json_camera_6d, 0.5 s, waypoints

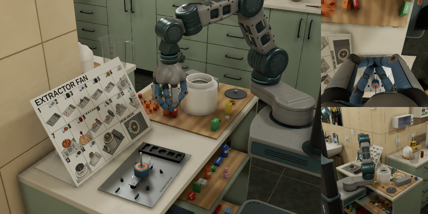R 33 -8 1351, 2 88 48, 30 45 -84, 12, tips 0 -15 157, 16 0 157, 0 16 157, -15 0 157. Base. Camera 797, -1 -88 -47
{"arm": {"position": [0.033, -0.008, 1.351], "rotation": [0.955, -0.162, 0.250, 0.297, 0.451, -0.842], "gripper": 0.012, "thumb": [0.000, -0.015, 0.157], "index": [0.016, 0.000, 0.157], "middle": [0.000, 0.016, 0.157], "ring": [-0.015, 0.000, 0.157]}, "base": [0.000, 0.000, 0.000]}

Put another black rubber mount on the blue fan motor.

{"arm": {"position": [-0.038, 0.091, 1.211], "rotation": [0.950, -0.165, 0.266, 0.313, 0.445, -0.839], "gripper": 0.000, "thumb": [0.000, -0.006, 0.152], "index": [0.002, 0.000, 0.150], "middle": [0.000, 0.002, 0.150], "ring": [0.000, 0.000, 0.150]}, "base": [0.000, 0.000, 0.000]}
